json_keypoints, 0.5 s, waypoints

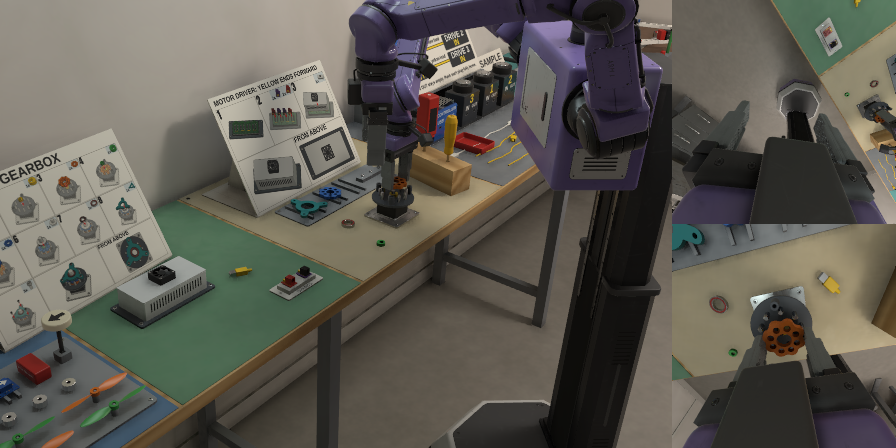R 376 -198 96, 0 -1 -100, -67 -74 0, 55. L 480 252 373, 0 0 -100, 0 -100 0, 94. Base. Camera 607 1484 895, -5 -88 -48, -100 4 2
{"right": {"points": [376.1, -197.5, 216.5, 401.4, -170.8, 96.3, 351.0, -226.0, 96.6]}, "left": {"points": [480.5, 251.7, 493.3, 480.4, 194.7, 373.3, 480.4, 308.7, 373.3]}, "base": [0.0, 0.0, 0.000]}

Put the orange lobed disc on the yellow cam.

{"right": {"points": [371.3, -191.4, 208.3, 392.7, -167.1, 88.3, 350.0, -215.9, 88.4]}, "left": {"points": [480.4, 250.8, 493.6, 480.4, 193.8, 373.6, 480.4, 307.8, 373.6]}}
